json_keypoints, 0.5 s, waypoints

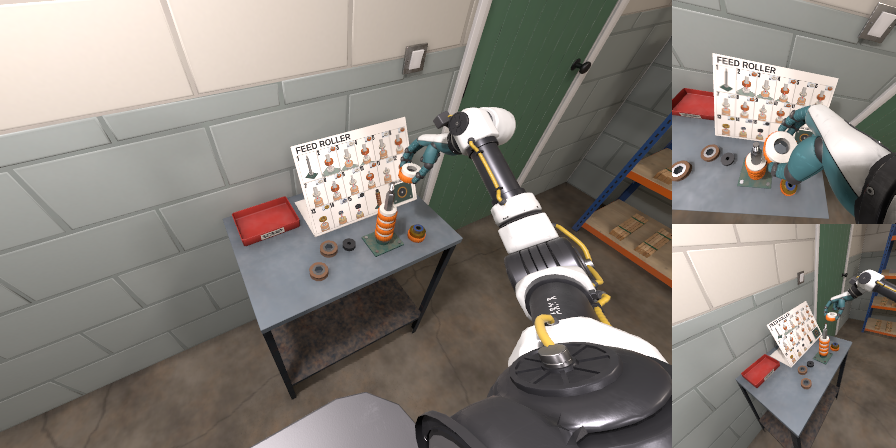R 546 -503 279, 10 41 -91, 97 -24 0, 50, tips 15 14 124, 24 79 125, 6 79 125, -10 42 56, -22 42 51. Base. Head -26 46. Camera 65 -42 753, 61 -30 -73, -45 -90 0
{"arm": {"points": [533.9, -552.6, 387.8, 512.6, -494.9, 279.0, 580.2, -511.6, 279.2], "thumb": [15.2, 14.2, 124.5], "index": [24.4, 78.6, 125.4], "middle": [6.3, 79.2, 125.1], "ring": [-9.7, 42.1, 56.2], "little": [-21.9, 42.0, 50.9]}, "base": [0.0, 0.0, 0.000], "head": [-0.462, 0.811]}

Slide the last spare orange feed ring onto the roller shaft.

{"arm": {"points": [543.0, -512.2, 384.2, 528.7, -456.3, 275.4, 582.2, -469.5, 275.6], "thumb": [19.3, 59.5, 108.4], "index": [21.9, 53.7, 119.5], "middle": [5.9, 56.0, 118.0], "ring": [-9.9, 41.5, 57.1], "little": [-21.3, 41.1, 51.4]}, "base": [-0.2, 0.1, 0.000]}
